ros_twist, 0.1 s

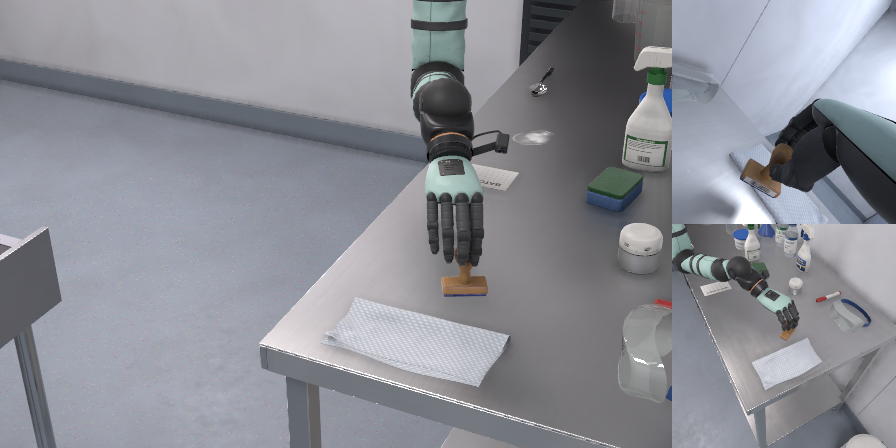R 500 248 111, 36 19 -91, 81 42 41, 23, tips 14 26 124, 22 63 126, 5 65 125, -12 58 122, -30 58 110. Base. Camera 1666 658 861, -77 -40 -50, -45 89 -2

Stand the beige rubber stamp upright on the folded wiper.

twist: {linear: {x: 0.190, y: -0.082, z: -0.010}, angular: {x: 0.02, y: -0.02, z: -0.30}}
gripper: {position: 0.008}
thumb: {thumb_x: 0.000, thumb_y: 0.000, thumb_z: 0.000}
index: {index_x: 0.000, index_y: 0.000, index_z: 0.000}
middle: {middle_x: 0.000, middle_y: 0.000, middle_z: 0.000}
ring: {ring_x: 0.000, ring_y: 0.000, ring_z: 0.000}
little: {little_x: 0.000, little_y: 0.000, little_z: 0.000}
cmd_vel: {linear: {x: 0.000, y: 0.000}, angular: {z: 0.00}}
